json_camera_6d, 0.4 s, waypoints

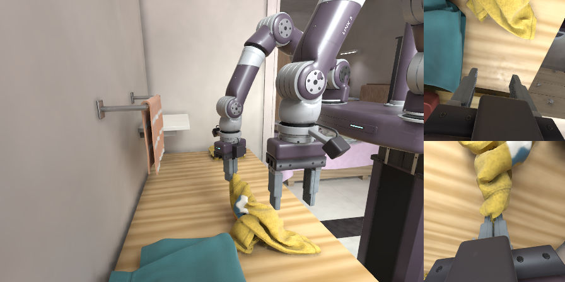R 61 115 733, 3 96 27, -78 19 -59, 6. L 158 114 445, 3 96 27, 99 -7 14, 60. Base. Camera 1212, -3 -96 -26
{"right": {"position": [0.061, 0.115, 0.733], "rotation": [0.624, 0.189, -0.758, -0.780, 0.193, -0.595], "gripper": 0.006}, "left": {"position": [0.158, 0.114, 0.445], "rotation": [-0.150, -0.260, 0.954, 0.988, -0.070, 0.136], "gripper": 0.060}, "base": [0.000, 0.000, 0.000]}

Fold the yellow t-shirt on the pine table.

{"right": {"position": [0.064, 0.079, 0.756], "rotation": [0.548, 0.212, -0.810, -0.837, 0.135, -0.531], "gripper": 0.005}, "left": {"position": [0.157, 0.113, 0.450], "rotation": [-0.150, -0.260, 0.954, 0.988, -0.063, 0.139], "gripper": 0.060}, "base": [0.001, 0.000, 0.000]}
